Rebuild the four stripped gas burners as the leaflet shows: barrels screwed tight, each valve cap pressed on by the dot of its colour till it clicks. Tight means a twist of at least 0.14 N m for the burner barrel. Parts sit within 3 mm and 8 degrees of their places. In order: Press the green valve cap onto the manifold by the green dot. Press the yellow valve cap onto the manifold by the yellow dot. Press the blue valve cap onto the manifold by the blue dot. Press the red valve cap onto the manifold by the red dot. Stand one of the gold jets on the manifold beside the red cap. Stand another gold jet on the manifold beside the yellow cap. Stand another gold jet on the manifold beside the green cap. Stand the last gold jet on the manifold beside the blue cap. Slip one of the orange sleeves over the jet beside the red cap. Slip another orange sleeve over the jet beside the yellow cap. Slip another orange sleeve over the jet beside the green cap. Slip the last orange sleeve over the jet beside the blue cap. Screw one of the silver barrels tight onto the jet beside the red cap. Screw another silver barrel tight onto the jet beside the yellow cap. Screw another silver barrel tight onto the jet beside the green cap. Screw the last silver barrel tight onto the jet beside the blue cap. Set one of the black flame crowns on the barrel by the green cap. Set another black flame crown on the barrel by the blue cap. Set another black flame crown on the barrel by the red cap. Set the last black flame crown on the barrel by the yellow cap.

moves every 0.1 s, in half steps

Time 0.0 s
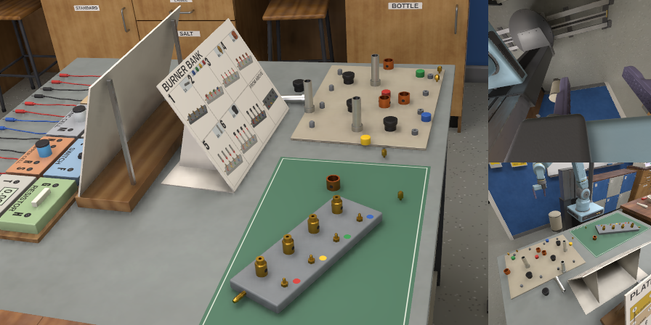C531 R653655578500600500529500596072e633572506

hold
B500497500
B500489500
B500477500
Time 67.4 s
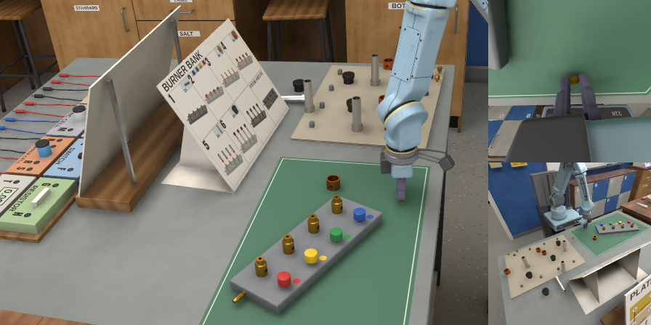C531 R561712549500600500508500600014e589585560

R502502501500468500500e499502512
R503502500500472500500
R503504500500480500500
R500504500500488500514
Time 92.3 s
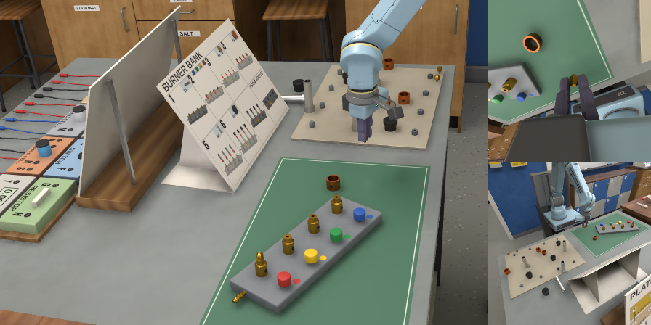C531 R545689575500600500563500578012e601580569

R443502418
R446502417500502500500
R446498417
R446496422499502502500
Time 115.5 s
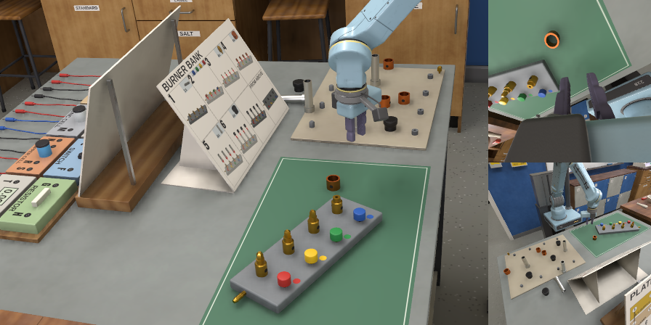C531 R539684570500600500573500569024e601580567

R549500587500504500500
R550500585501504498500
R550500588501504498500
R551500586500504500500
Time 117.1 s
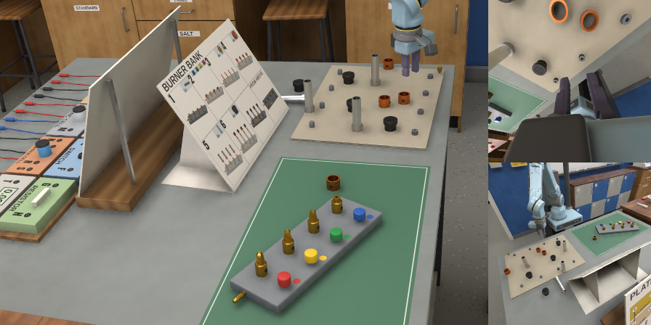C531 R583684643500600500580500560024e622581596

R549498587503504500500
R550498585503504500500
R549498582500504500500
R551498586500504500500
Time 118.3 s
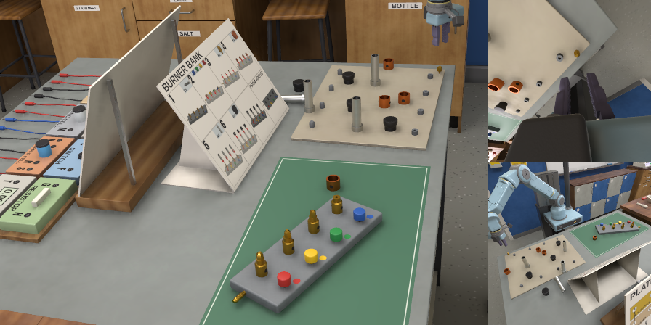C531 R615689698499600500585501553024e633604628

R503560507501500498500
R502550501
R501540498
R501526498
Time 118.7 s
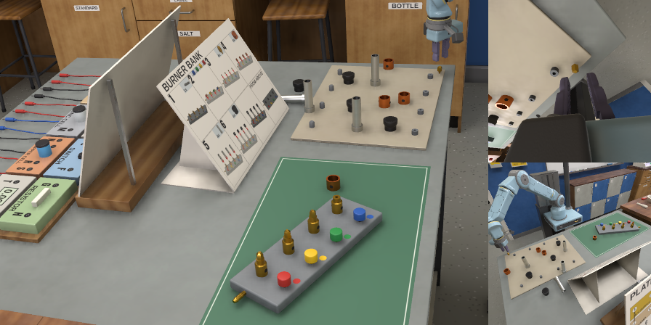C531 R615702700500600500585500553024e633609632

R500514500
hold
hold
hold
hold
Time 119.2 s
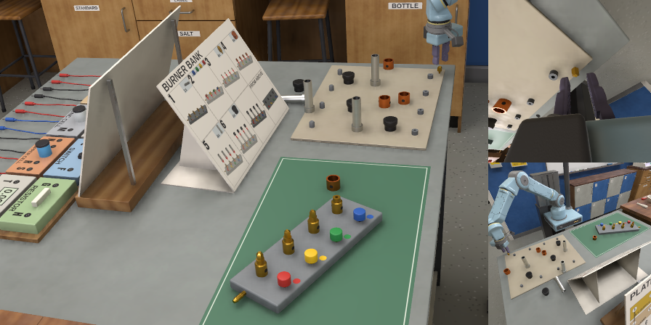C531 R616704700500600500585500553024e632610633

R503506500500502500500
R503514500
R502520501500502500500
R500520500
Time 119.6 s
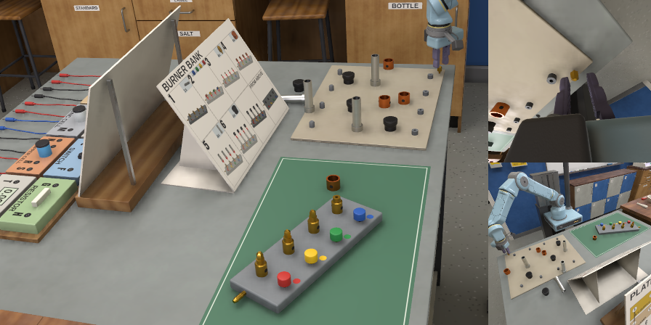C531 R616707700500600500585500552024e632611633

R500516500
R500512500
R500508500
hold
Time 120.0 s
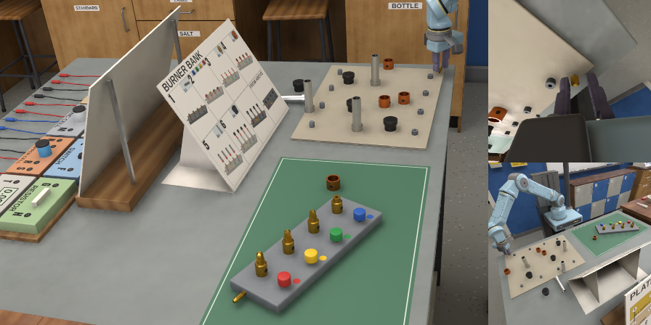C531 R616710700500600500585500552024e632613634

hold
R500498500500500500482
hold
R500500500
hold
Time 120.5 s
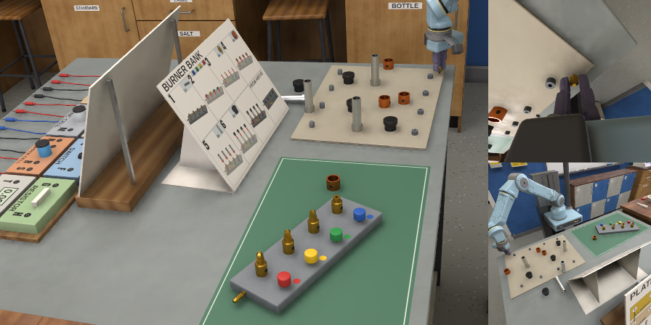C531 R616710700500600500585500552013e632613634

hold
hold
hold
hold
R498484499
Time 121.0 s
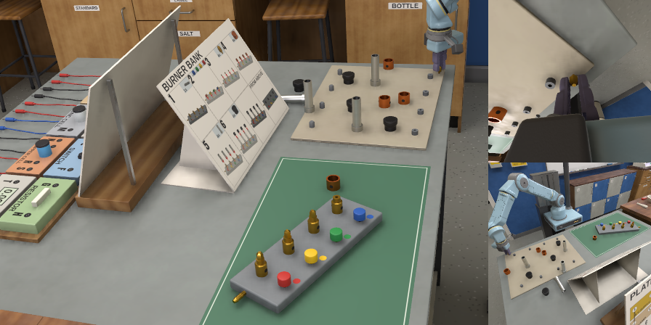C531 R616710700500600500585500552012e632613634

R500466497
R501450498
R500444500
R502432501
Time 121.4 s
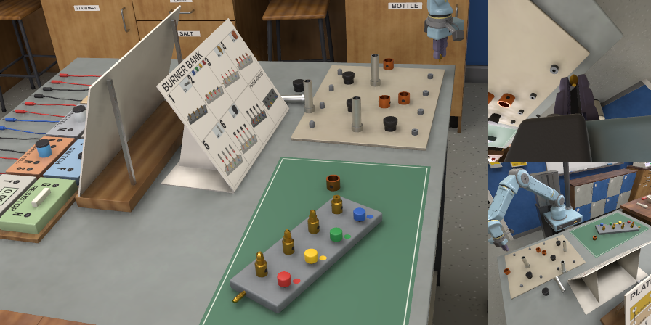C531 R616698700500600500586500552012e633608631

R500422497
R487422476
R471434455500498500500
R460462432500496500500
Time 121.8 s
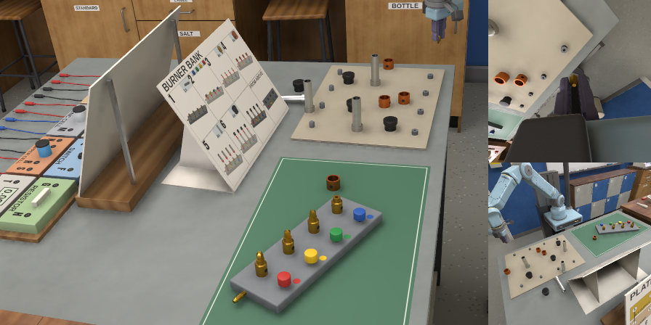C531 R612683693500600501585500553012e632599623

R455486419500494500500e491454447
R453498412e492458450
R451498411497496500500e486460448
R451498411497496500500e483466448
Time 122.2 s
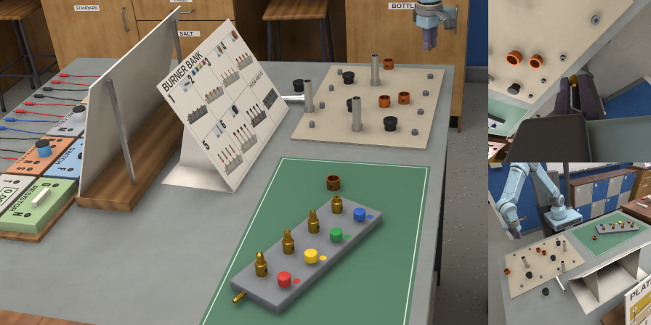C531 R601682673500600500583500555012e629589611

R450500412500494500500e483470448
R450498412500494500500e483472451
R451498413e485474452
R450498412500496500500
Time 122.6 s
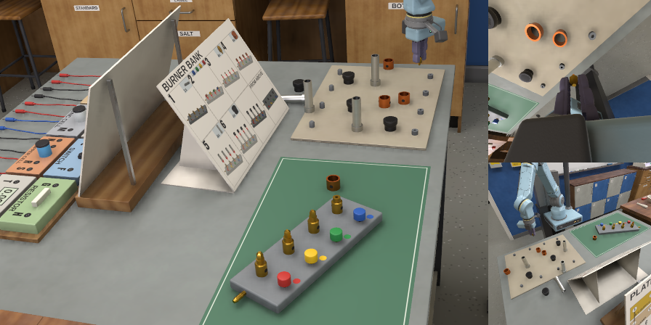C531 R591682654500600500581500558012e626582600

R449498414500494500500
R451500413
R451500411498496499500
R450498412498494499500
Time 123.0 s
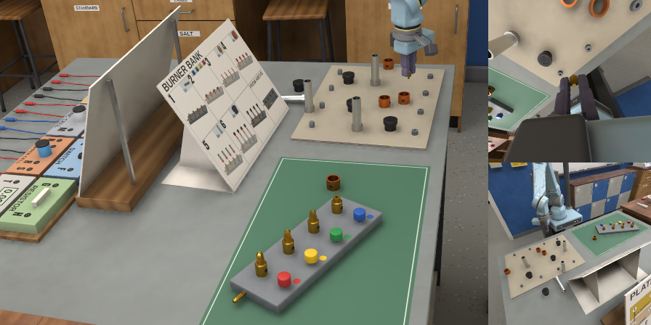C531 R580681635500600500579500561012e622578589

R447498413500494500500
R450500412500496500500
R451500413500496500500
R450502415499496502500
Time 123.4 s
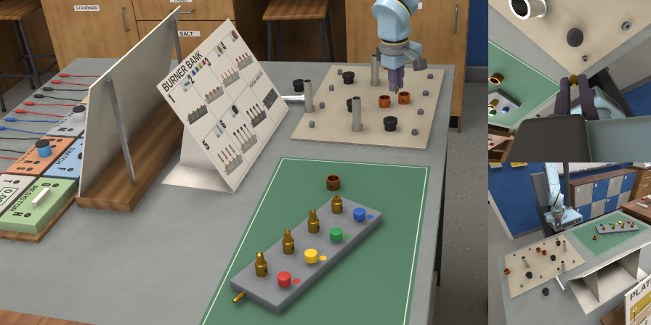C531 R568681615500600501577499564012e619576581

R451502413499496502500
R451500413500496500500
R451498413500494500500
R451500411
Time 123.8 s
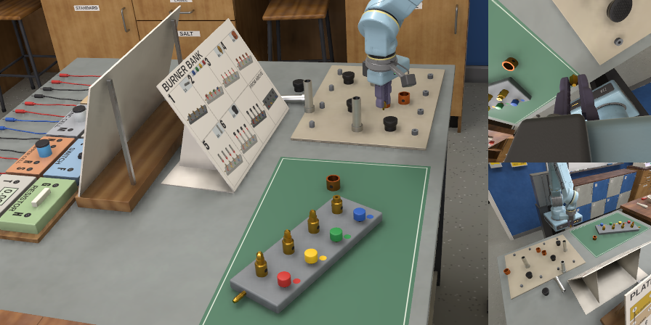C531 R558681596500600501575500567012e615576574

R451502413498496499500
R451502413498494499500e474506484
R450500412e473506483
R451498411499496502500e472506477
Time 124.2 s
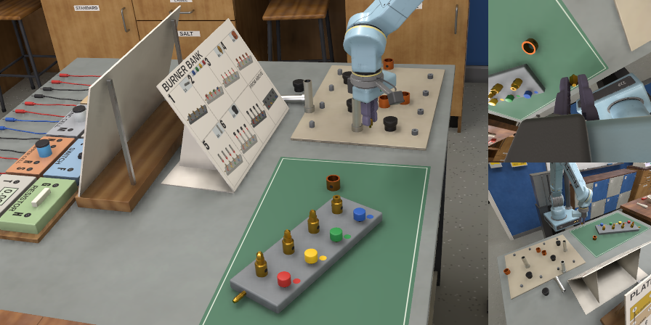C531 R547681577500600500573500569012e609577570

R453498412499494502500e469508475
R451498411500494500500e466512476
R448498408
R450502412500496500500
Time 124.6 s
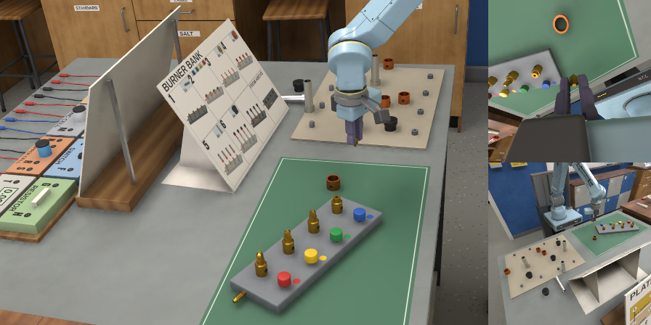C531 R537681559500600500571500571012e601579564

R453504417
R457506422499496502500
R458510425500494500500
R466526441500496500500
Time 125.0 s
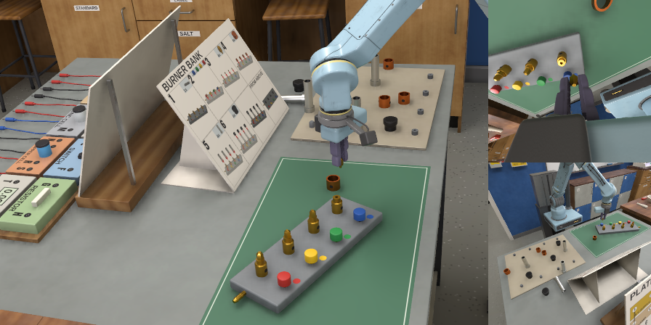C531 R526683540500600500568499574012e591584558

R476542461
R488546482
R496542492
R500534497
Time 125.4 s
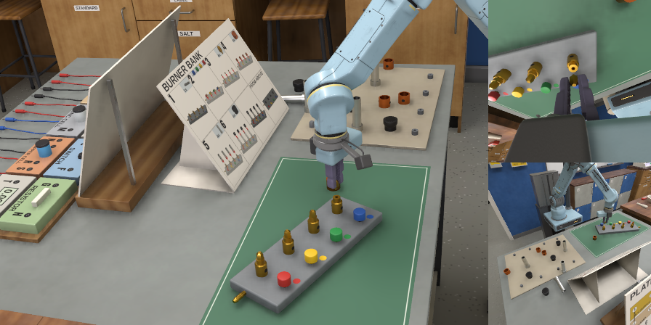C531 R524693536500600500568500574012e584589555

R500524500
hold
R500504500
R500500500
hold
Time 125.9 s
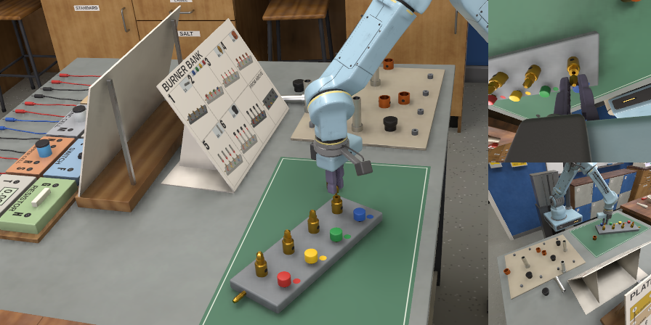C531 R524695536500600500568500574012e582590555

hold
R501502498
R501504498
R501504498
R500504500
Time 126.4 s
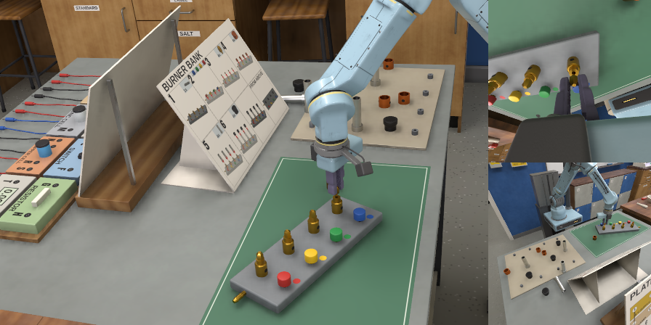C531 R524696536500600500568500574012e582590555

hold
hold
R502500501
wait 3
R500502500
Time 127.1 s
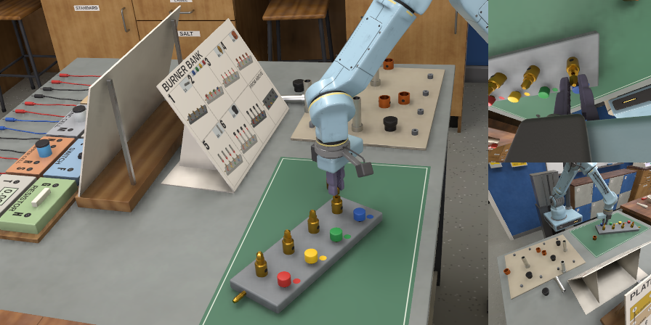C531 R524696536500600500568500574012e582590555

R500504500
R500504500
hold
R500502500
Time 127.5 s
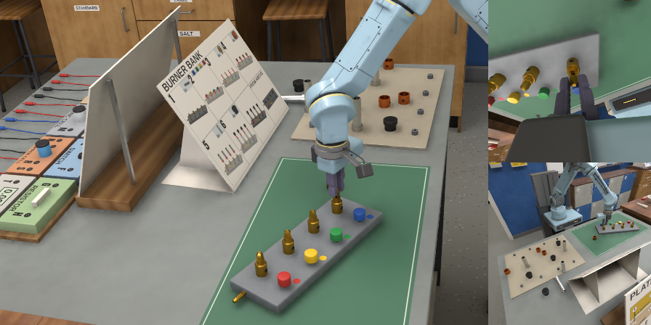C531 R524697536500600500568500574012e582591555

hold
hold
hold
R500504500
R499506502
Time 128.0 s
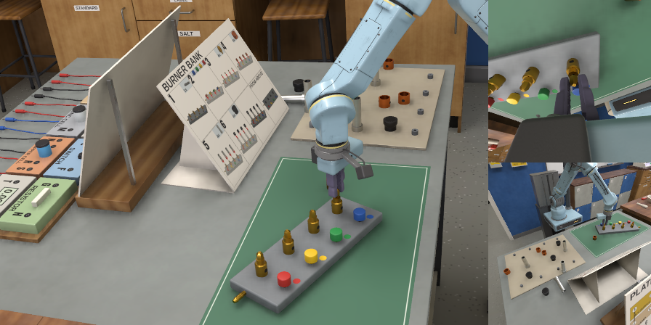C531 R524697536500600500568500574012e581591555

R499506502
R500504500
R501504498
R500504500
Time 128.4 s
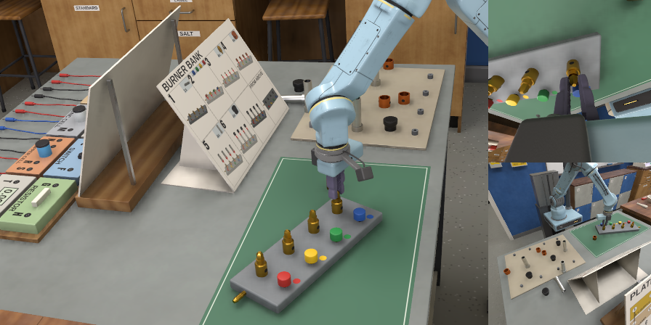C531 R524698536500600500568500574012e581591555

R500504500
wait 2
R500502500500500500515
R500502500500500500512
hold
